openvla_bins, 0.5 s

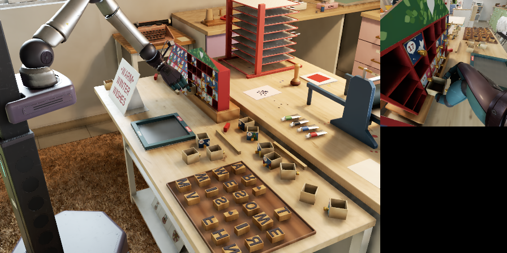R -16 -178 1765, 56 58 60, 42 42 -80, 25, tips 15 18 124, 15 72 126, 7 45 62, -10 42 56, -22 42 51. Base. Camera 788, -3 -87 -49

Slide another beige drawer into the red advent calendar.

135 126 130 128 128 128 27 128 128 128 128 128 128 128 128 128 128 128 128 128 128 128 128 128 128
